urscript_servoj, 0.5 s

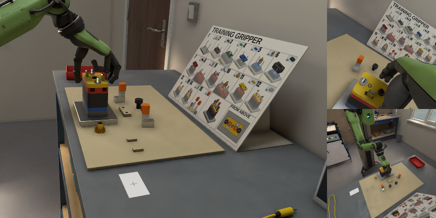R joints 19 6 100 -83 16, 577 -202 118, 2 7 -100, 97 -25 0, 74, tips 15 2 124, 24 91 125, 6 91 125, -10 40 66. Torso joints 817. Base. Camera 248 -919 340, 59 73 -36, 80 -60 9
servoj([0.3282, 0.1046, 1.7517, -1.4404, 0.2777])
rq_move(59)
set_thumb([0.015, 0.002, 0.124])
set_index([0.024, 0.091, 0.125])
set_middle([0.006, 0.091, 0.125])
set_ring([-0.010, 0.040, 0.066])
set_torso([0.817])
set_base([0.000, 0.000, 0.0000])

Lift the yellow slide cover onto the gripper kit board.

servoj([0.3286, 0.1046, 1.7524, -1.4413, 0.2777])
rq_move(85)
set_thumb([0.015, 0.007, 0.124])
set_index([0.024, 0.086, 0.125])
set_middle([0.006, 0.086, 0.125])
set_base([0.000, 0.000, 0.0001])
